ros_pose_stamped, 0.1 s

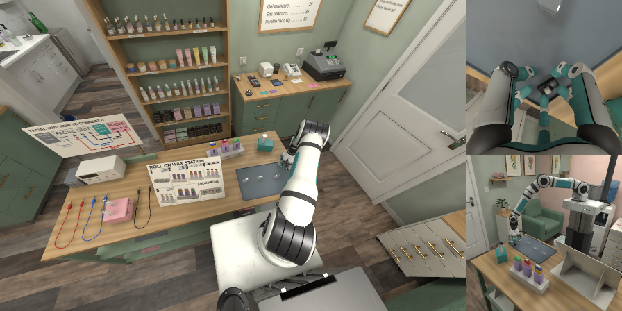R 546 -375 30, 0 0 -100, 97 -25 0, 49, tips 0 -32 147, 31 -10 147, 19 26 147, -19 26 146, -30 -10 147. Base. Head -14 53. Camera 15 166 1002, 59 -15 -80, -25 -97 0
pose: {position: {x: 0.5459, y: -0.3745, z: 0.0297}, orientation: {x: -0.790, y: -0.613, z: -0.001, w: 0.001}}
gripper: {position: 0.0486}
thumb: {thumb_x: 0.0000, thumb_y: -0.0324, thumb_z: 0.1467}
index: {index_x: 0.0306, index_y: -0.0099, index_z: 0.1467}
middle: {middle_x: 0.0189, middle_y: 0.0259, middle_z: 0.1466}
ring: {ring_x: -0.0188, ring_y: 0.0264, ring_z: 0.1464}
little: {little_x: -0.0304, little_y: -0.0097, little_z: 0.1469}
base: {forward: 0.0000, left: 0.0000, turn_left: 0.000}
head: {pan: -0.249, tilt: 0.920}

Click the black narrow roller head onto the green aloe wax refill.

pose: {position: {x: 0.5422, y: -0.3731, z: 0.0305}, orientation: {x: -0.790, y: -0.613, z: -0.001, w: 0.001}}
gripper: {position: 0.0482}
thumb: {thumb_x: 0.0000, thumb_y: -0.0321, thumb_z: 0.1471}
index: {index_x: 0.0306, index_y: -0.0102, index_z: 0.1469}
middle: {middle_x: 0.0187, middle_y: 0.0262, middle_z: 0.1472}
ring: {ring_x: -0.0194, ring_y: 0.0265, ring_z: 0.1472}
little: {little_x: -0.0308, little_y: -0.0097, little_z: 0.1471}
base: {forward: -0.0002, left: 0.0002, turn_left: 0.000}
